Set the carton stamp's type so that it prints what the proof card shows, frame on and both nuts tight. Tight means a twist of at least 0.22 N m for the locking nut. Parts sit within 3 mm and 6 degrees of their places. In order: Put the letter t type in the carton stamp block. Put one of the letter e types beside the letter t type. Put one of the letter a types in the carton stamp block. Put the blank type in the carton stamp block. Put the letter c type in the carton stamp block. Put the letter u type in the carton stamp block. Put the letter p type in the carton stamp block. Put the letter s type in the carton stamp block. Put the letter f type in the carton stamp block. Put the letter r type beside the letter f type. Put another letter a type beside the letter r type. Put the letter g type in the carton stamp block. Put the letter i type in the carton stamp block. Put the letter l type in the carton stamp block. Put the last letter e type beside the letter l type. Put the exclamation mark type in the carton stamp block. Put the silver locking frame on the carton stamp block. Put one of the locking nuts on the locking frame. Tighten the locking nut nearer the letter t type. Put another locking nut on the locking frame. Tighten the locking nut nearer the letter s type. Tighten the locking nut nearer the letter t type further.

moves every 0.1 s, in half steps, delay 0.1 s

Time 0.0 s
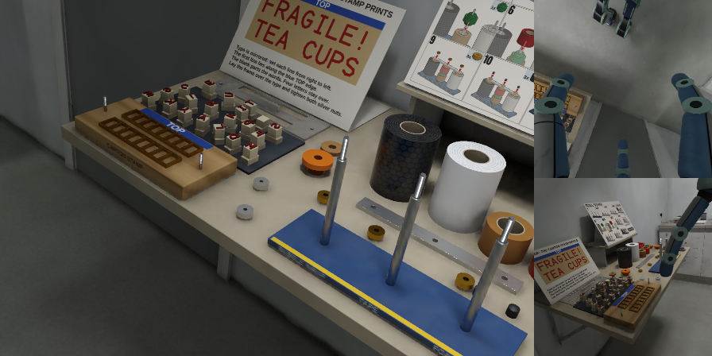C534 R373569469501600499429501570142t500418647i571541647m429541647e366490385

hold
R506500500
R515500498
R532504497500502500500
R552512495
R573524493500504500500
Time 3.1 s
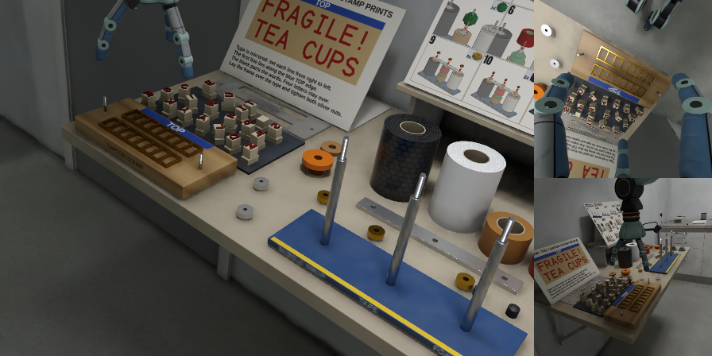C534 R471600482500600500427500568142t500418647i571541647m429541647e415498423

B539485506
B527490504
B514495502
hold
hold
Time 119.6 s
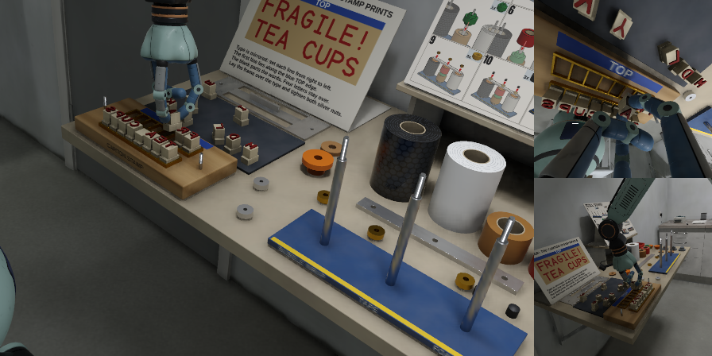C534 R475627482505596474576479438027t500528602i516509646m484507647e437506446

hold
hold
hold
R503504497497496503500
R506508495495490509500
R506508495495490509500
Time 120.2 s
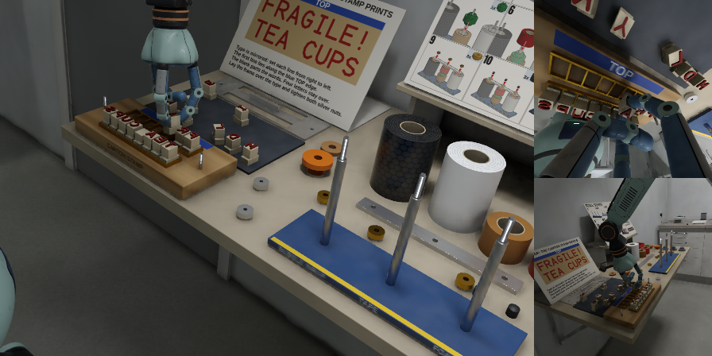C534 R475628481504596473577480440027t500528602i516509646m484507647e438507447

R503508497
R500506500
R500506500
R499504502
R497502503
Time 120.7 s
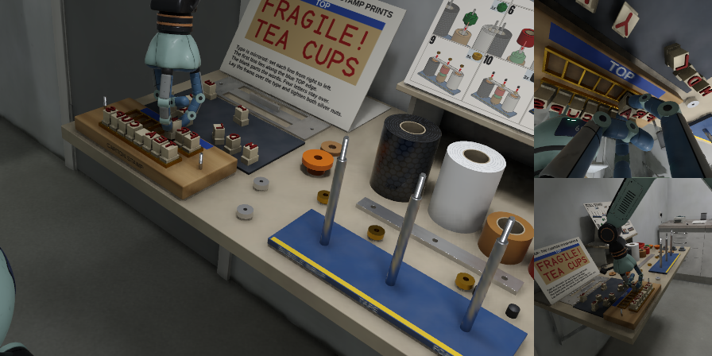C534 R476630481502596471580481443026t500528602i516509646m484507647e440508448

hold
R499500504
R501502504
R501502504
R501502503502500501500
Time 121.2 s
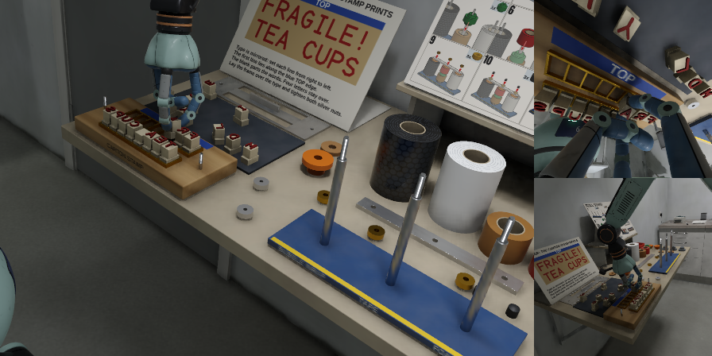C534 R475631482502596471580481443026t500528602i516509646m484507647e440509449

R503502499508500500500
R504502495515500505500
R505502491520500510500i499499501m502503500
R507504490521500515500i499498502m503504499
R507504492517500518500i497497502m504505499
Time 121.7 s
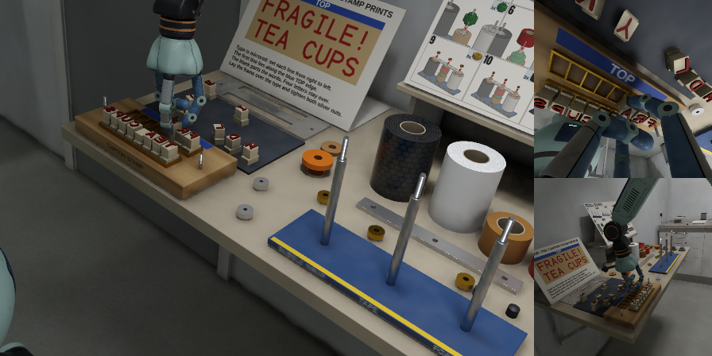C534 R476631481497598483580492441028t500528602i517509647m484508647e440507445

R506500495512502514500m506504498
Ri493497498m507503498
R501502498501500503500i492498495m507502498
R500502500
hold
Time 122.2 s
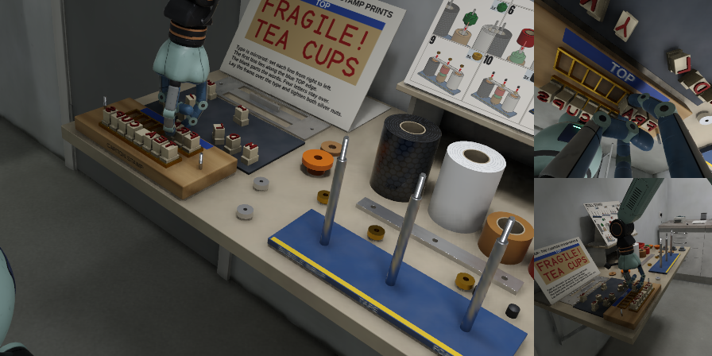C534 R476631480489599490580503440028t500528602i517508648m484510647e443506443

Ri497501497m501497500
Ri496501497m502496500
R497498501i495501496m503495500
Ri494500497m506496499
Ri494499498m509498497
